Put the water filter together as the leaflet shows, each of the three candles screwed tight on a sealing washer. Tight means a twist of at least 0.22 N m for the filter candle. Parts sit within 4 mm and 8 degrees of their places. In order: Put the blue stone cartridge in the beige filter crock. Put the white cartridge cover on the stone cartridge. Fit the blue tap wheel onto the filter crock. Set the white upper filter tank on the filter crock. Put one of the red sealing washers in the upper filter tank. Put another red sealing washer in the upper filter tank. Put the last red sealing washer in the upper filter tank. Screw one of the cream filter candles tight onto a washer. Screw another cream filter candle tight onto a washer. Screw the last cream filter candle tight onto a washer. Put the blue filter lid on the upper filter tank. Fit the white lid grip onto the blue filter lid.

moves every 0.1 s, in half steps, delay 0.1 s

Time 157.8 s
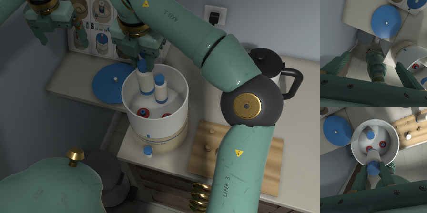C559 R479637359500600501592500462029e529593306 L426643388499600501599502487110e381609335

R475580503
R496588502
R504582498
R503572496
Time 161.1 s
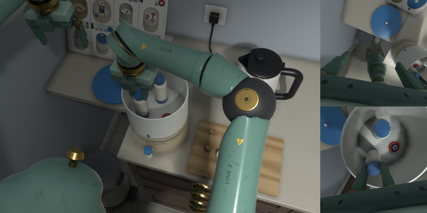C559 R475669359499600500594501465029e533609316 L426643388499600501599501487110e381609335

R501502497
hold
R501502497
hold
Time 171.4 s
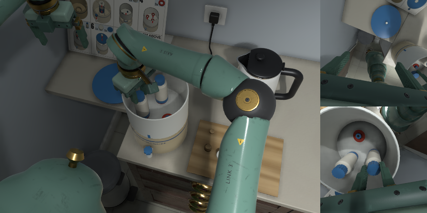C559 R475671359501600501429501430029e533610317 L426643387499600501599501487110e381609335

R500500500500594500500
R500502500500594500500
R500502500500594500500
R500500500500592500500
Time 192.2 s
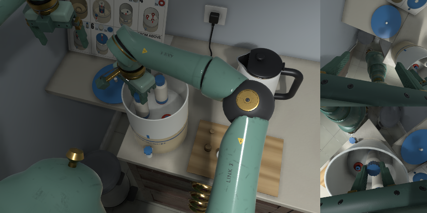C559 R475672359500600499429501570029e534613318 L426643387499600501599501487110e381609335

R501502497500512500500
R501502497500512500500
R501504497499512498500
R502502499499514498500
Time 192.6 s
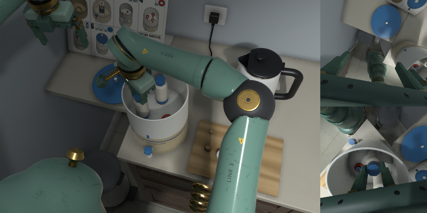C559 R475672359500600500434500575029e534613318 L426643388499600501599501487110e381609335

R499502498500514500500
R499502498500512500500
R501504497498512501500
R501502497498512501500
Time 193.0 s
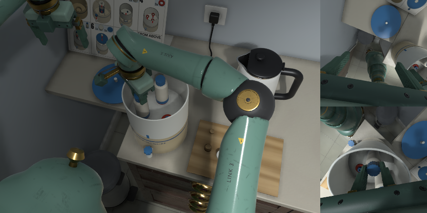C559 R475672360500600500440501580029e534613318 L426643387499600501599502487110e381609336

hold
hold
R501502497499504498515
R501502497499504498511
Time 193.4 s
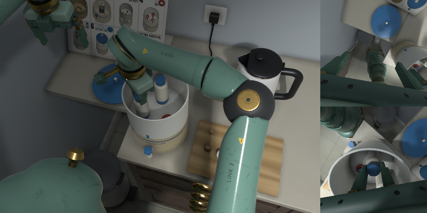C559 R475672360500600499443501582029e534613318 L426643387499600501599501487110e381609335

hold
R500500500
hold
hold
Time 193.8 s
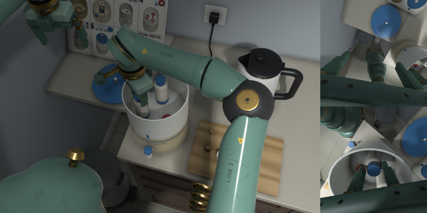C559 R475673359501600499444501583040e534613318 L426643387499600501599501487110e381609335

R499480498500492500500
R501460497500482500500
R505444496501472502500
R512442497500466500500
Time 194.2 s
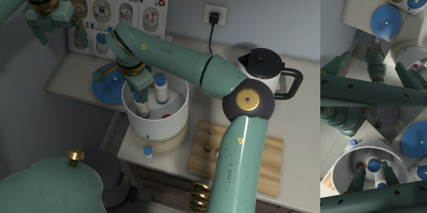C559 R475667359501600499437501578040e533611317 L426643388499600501599501487110e381609335

R523456497500462500500
R531474496500460500500
R541488493500462500500
R547496492500462500500
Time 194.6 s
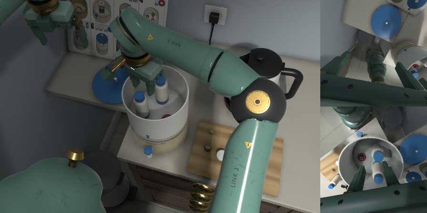C559 R480659359501600499417501556040e536606313 L426643388499600501599501487110e381609335

R549500491500462500500
R547500492500462500504
R547500491499462498500
R547500491499462498497
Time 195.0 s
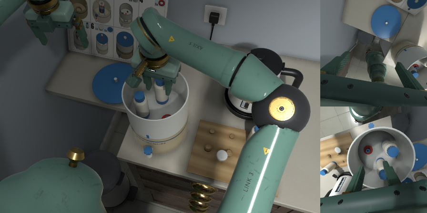C559 R491659357500600500405501531044e544605310 L426643387499600501599501487110e381609335

R545500491500462500500
R546500493500462500500
R547500492500460500500
R547498492500462500500
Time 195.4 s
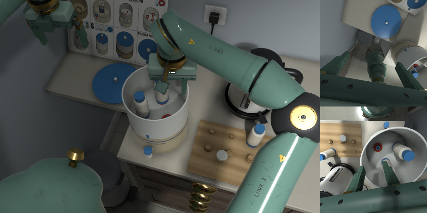C559 R500659355501600500400501502041e552605305 L426643387499600501599501487110e381609335

R547500492500462500500
R547500492499462498500
R547500492499462498500
R547498492500462500500
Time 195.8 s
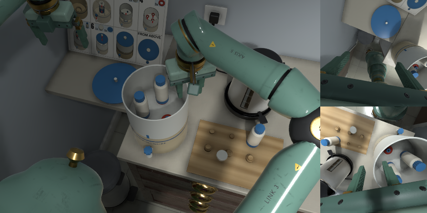C559 R511660354501600500404501473041e558606300 L426643387499600501599501487110e381609335

R546498493500460500500
R546500493500460500505
R547502492500462500500
R549500491500462500500
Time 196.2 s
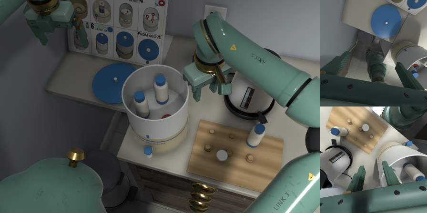C559 R521660352500600500416501446046e564607295 L426643387499600501599501487110e381609335

R549500491499462498497
R549500491499462498500
R547500492500462500500
R547500495500462500500
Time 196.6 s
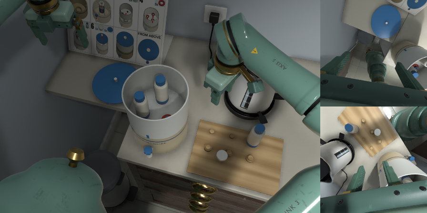C559 R532660351501600500435501424043e569607290 L426643387499600501599501487110e381609335

R547502495500462500500
R546504493500462500500
R547502492502460499500
R547500492502460499500
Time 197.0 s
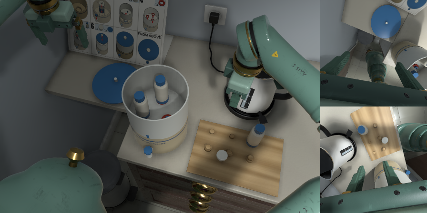C559 R542661349500600501459501409043e573609285 L426643388499600501599501487110e381609335

R547500492499462498500
R549502491499462498504
R547500492500462500500
R547500491500462500497
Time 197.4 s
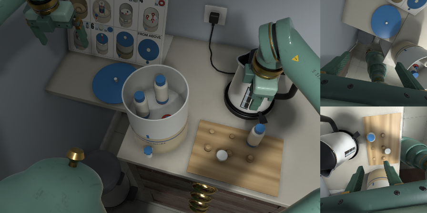C559 R552661348500600501487501401047e577610280 L426643388499600501599501487110e381609335

R545504491500462500500
R542508490499462498500
R537520493499462498500
R529534495500460500500e516526492
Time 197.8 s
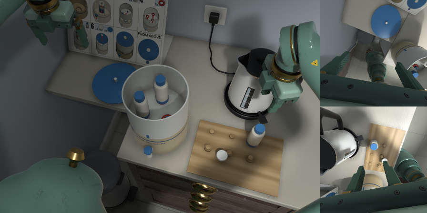C559 R562662346500600501516501401044e579612276 L426643387499600501599501487110e381609335

R515558495500462500500
R505578496500462500500
R498588496500462500500
R499588498502462499500
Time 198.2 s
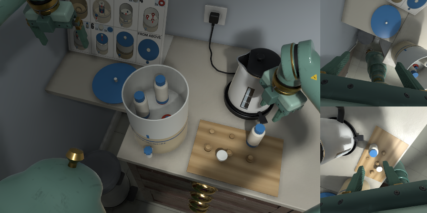C559 R565676345499600501544501410044e583618275 L426643387499600501599501487110e381609335

R500580500502466499500
R500568500500470500500
R500552500500478500500
R498536501500484500500
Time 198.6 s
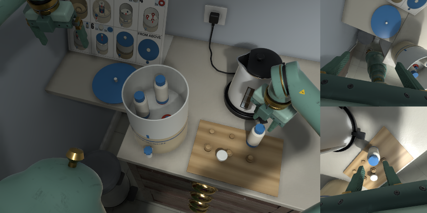C559 R565693345500600500564501423044e584625276 L426643387499600501599502487110e381609335

R498518501
R499504498
hold
hold
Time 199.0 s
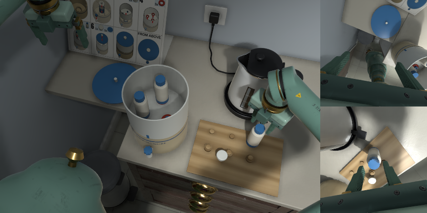C559 R565697345500600500568501427044e584627277 L426643387499600501599501487110e381609335

R500508500
R502516499
R502518499
R502518499
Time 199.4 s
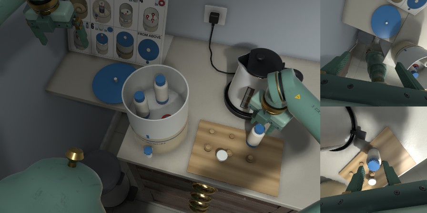C559 R565699345500600500568501427044e584627277 L426643388499600501599501487110e381609335

R502518499
R502516499
R502512499
R500508500
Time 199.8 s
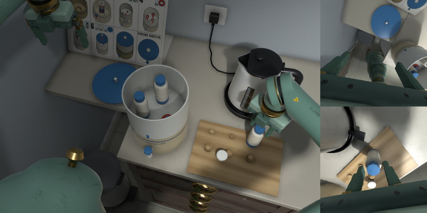C559 R565703345499600500568501427044e584629278 L426643387499600501599501487110e381609335

R499504498
hold
hold
hold
R500500500500500500460
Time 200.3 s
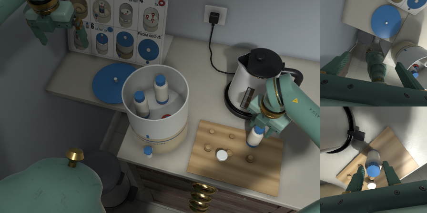C559 R565704345500600500568501427044e585630278 L426643387499600501599501487110e381609335

R500500500500500500460
R499498498500500500463
R499498498
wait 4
R499490498
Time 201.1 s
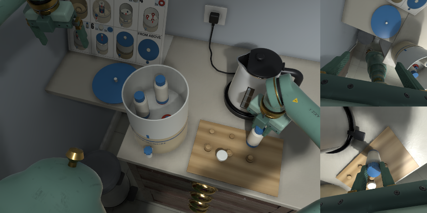C559 R565704345500600500568501427029e585630278 L426643387499600501599502487110e381609335

R499482498
R500468500
R500452500500504500500
R502428499
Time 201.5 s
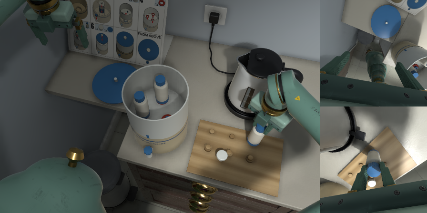C559 R565699345499600500568501426029e585628277 L426643387499600501599502487110e381609335

R502410499500504500500
R501404497
R501406497500502500500
R497406499e487456495
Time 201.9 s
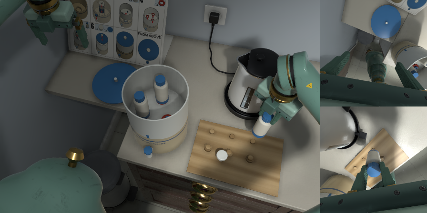C559 R566681345499600501566501425029e584622275 L426643387499600501599501487110e381609335

R488406499500502500500
R464412504
R442422509
R429434510499502498500
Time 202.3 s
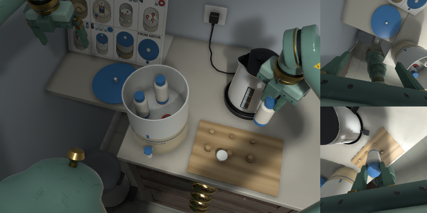C559 R561662346499600501565501424029e580613276 L426643387499600501599502487110e381609335

R425442510500502500500
R422446509
R422444509
R421444507500502500500
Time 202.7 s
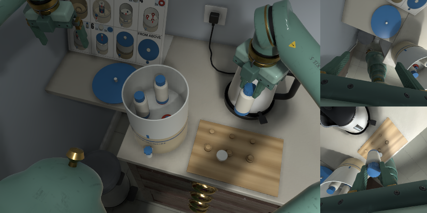C559 R545649348500600500564501423029e573605282 L426643388499600501599502487110e381609335

R423446507
R421450507500498500500
R418456509501492502500
R415470508501482502500
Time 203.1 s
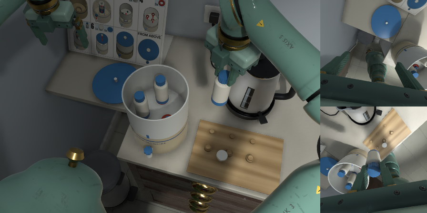C559 R528638350500600500565500424029e563597288 L426643387499600501599502487110e381609335

R413484505500472500500
R418494505502466499500
R422498505501464502500
R426502503501464502500
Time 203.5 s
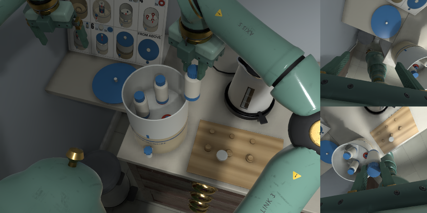C559 R510635352500600501579501439029e553594295 L426643388499600501599502487110e381609335

R428512502500466500500
R440536500500472500500
R458562501501480502500
R480580501501490502500
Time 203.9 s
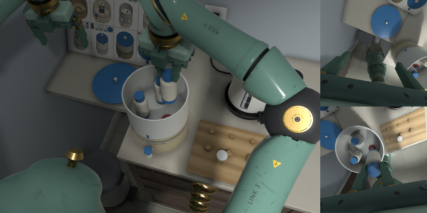C559 R495641353500600500591501459029e545594301 L426643387499600501599501487110e381609335

R496586500
R500580500
R499570498e512530512
R501554497
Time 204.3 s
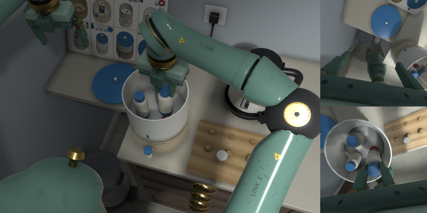C559 R494659353499600501592501461029e548603306 L426643388499600501599501487110e381609335

R501536497
R502516499
hold
hold
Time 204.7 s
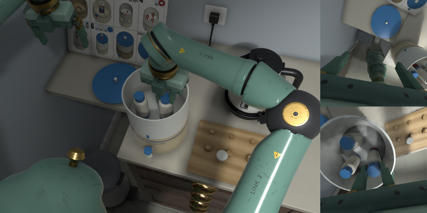C559 R494666353499600501592501461029e550607307 L426643388499600501599501487110e381609335

R499498498
hold
R501502497
R501506497
R501506497
R504506498
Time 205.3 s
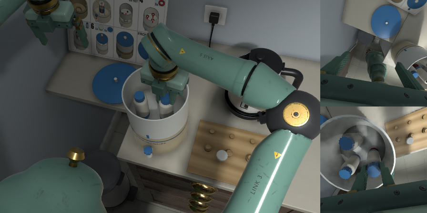C559 R494667353499600501592501461029e550607307 L426643387499600501599501487110e381610335

R504506498
R501506497
R499506498
hold
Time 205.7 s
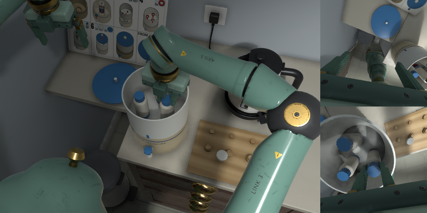C559 R495668353499600501592501461029e551608307 L426643388499600501599501487110e381610335

R499500498
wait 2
R499498498
hold
R499500498
R499502498
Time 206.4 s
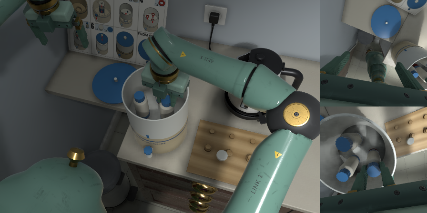C559 R494669353499600501592501461029e551608307 L426643388499600501599501487110e381610335

R499502498
R499502498
R499502498
R499502498
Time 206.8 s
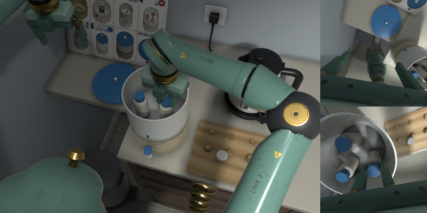C559 R494670353499600501592501461029e551609308 L426643388499600501599501487110e381610335

hold
R499500498
R499502498
R499504498
R499504498
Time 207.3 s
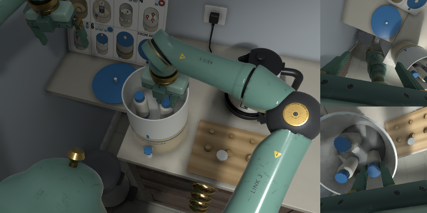C559 R494671353499600501592501461029e551609308 L426643387499600501599501487110e381609335

R499502498
R499498498500500500500
hold
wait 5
R500498496501524502500
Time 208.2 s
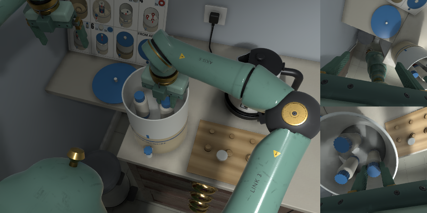C559 R494671353499600500592501461029e551609308 L426643388499600501599501487110e381610335

R500500496501562502500
R498500496500586500500
R498500496500594500500
R498500496501594502500
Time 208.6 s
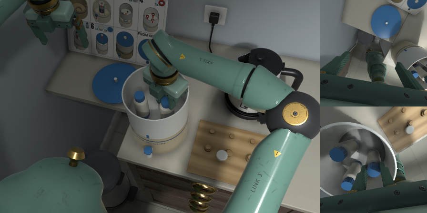C559 R494671353500600501571501430029e551610308 L426643388499600501599502487110e381609335

R498502496500594500500
R499500498500594500500
R499500498500594500500
R497500499500594500500
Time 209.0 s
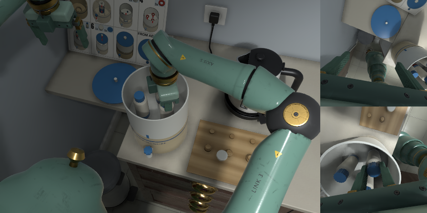C559 R494671353500600501509501400029e551611308 L426643387499600501599502487110e381610335

R497502499500594500500
R500500500500594500500
R500502500500594500500
R500500500500592500500
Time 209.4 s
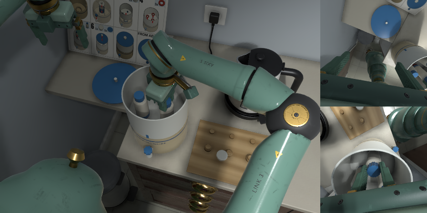C559 R494671353500600500443501418029e552612309 L426643387499600501599502487110e381610335

R500500500500592500500
R500500500500594500500
R500502500500594500500
R500500500500594500500
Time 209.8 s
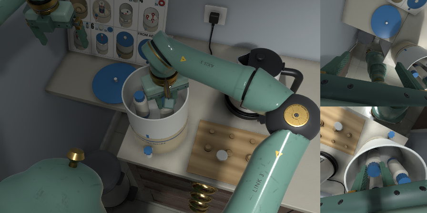C559 R494671353501600500403501474029e552613309 L426643387499600501599501487110e381610335

R500500500500594500500
R502500499500594500500
R502500499500592500500
R502500499500592500500
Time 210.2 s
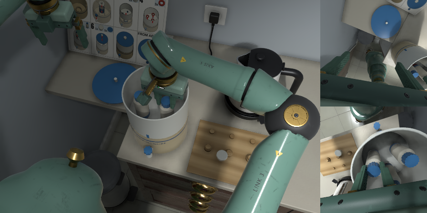C559 R494671353501600500409501542029e552615310 L426643387499600501599501487110e381610335

R502500499500594500500
R502500499500594500500
R502500499498594501500
R501500497498594501500
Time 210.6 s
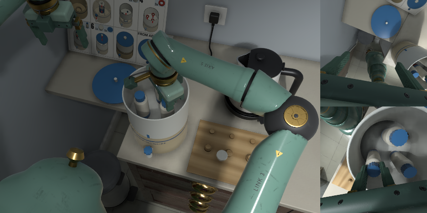C559 R494671353500600499458501591029e553617311 L426643388499600501599501487110e381610335

R501500497500594500500
R501502497498592501500
R501500497498592501500
R500500496498594501500
